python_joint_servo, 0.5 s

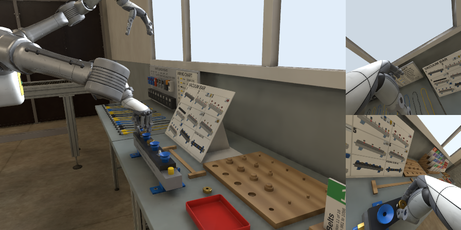R joints 51 63 -75 133 41 -111 141, 521 -310 94, -1 -1 -100, 47 -88 1, 12, tips 15 31 134, 17 69 136, 7 49 67, -11 47 60. L joints 111 37 -67 70 -102 90 -123, 674 -30 506, 0 0 -100, -100 0 0, 104, tips 9 10 133, 25 -112 135, 6 -113 135, -11 -113 131. Torso joints 758. Camera 85 -1242 415, 51 82 -24, 84 -54 -5
right.servo_j([0.886, 1.093, -1.304, 2.318, 0.712, -1.934, 2.461])
right.gripper.move(0.012)
right.move_thumb(0.015, 0.031, 0.134)
right.move_index(0.017, 0.069, 0.136)
right.move_middle(0.007, 0.049, 0.067)
right.move_ring(-0.011, 0.047, 0.060)
left.servo_j([1.939, 0.637, -1.172, 1.215, -1.779, 1.566, -2.155])
left.gripper.move(0.104)
left.move_thumb(0.009, 0.010, 0.133)
left.move_index(0.025, -0.112, 0.135)
left.move_middle(0.006, -0.113, 0.135)
left.move_ring(-0.011, -0.113, 0.131)
torso.move(0.758)

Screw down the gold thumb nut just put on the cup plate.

right.servo_j([0.887, 1.094, -1.303, 2.320, 0.717, -1.936, 2.460])
right.gripper.move(0.020)
right.move_thumb(0.014, 0.025, 0.134)
right.move_index(0.016, 0.076, 0.136)
right.move_middle(0.007, 0.048, 0.069)
right.move_ring(-0.011, 0.046, 0.062)
left.servo_j([1.939, 0.637, -1.172, 1.214, -1.779, 1.566, -2.156])
